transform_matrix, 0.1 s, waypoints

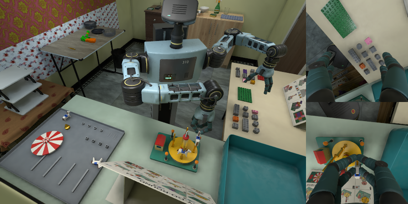R 414 44 960, 6 -4 -100, 44 90 -1, 0, tips 19 -6 130, 19 6 130, -19 11 130, -19 -9 131. L 169 506 977, 0 -1 -100, 92 39 0, 112, tips 19 66 131, 19 -66 131, -19 -66 131, -19 66 131. Base. Camera 838 -254 1575, -72 12 -69, 16 99 1
right matrix: -0.897 0.438 0.059 0.414 0.436 0.899 -0.039 0.044 -0.071 -0.009 -0.997 0.960; gripper: 0.000; thumb: 0.019 -0.006 0.130; index: 0.019 0.006 0.130; middle: -0.019 0.011 0.130; ring: -0.019 -0.009 0.131
left matrix: -0.392 0.920 0.004 0.169 0.920 0.392 -0.008 0.506 -0.009 0.000 -1.000 0.977; gripper: 0.112; thumb: 0.019 0.066 0.131; index: 0.019 -0.066 0.131; middle: -0.019 -0.066 0.131; ring: -0.019 0.066 0.131
base: 0.000 0.000 0.000

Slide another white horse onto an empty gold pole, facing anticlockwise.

right matrix: -0.896 0.441 0.048 0.414 0.440 0.897 -0.032 0.044 -0.057 -0.008 -0.998 0.956; thumb: 0.019 0.002 0.126; index: 0.019 -0.008 0.123; middle: -0.019 -0.005 0.123; ring: -0.019 0.007 0.123
left matrix: -0.392 0.920 0.004 0.169 0.920 0.392 -0.007 0.505 -0.008 0.001 -1.000 0.977
